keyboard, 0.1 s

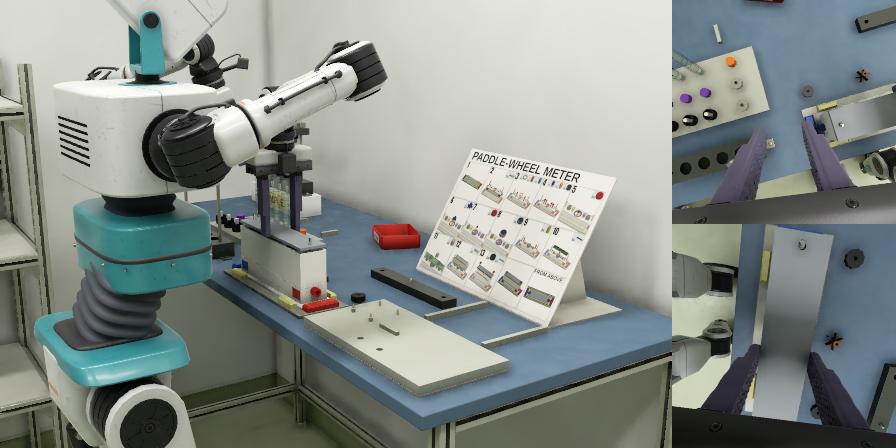R -117 415 1639, 0 100 0, 85 0 53, 57. L -222 300 1832, 30 94 13, 40 0 -92, 44. Base. Camera 550, 0 24 97, 100 1 0

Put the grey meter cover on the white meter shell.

R> x10
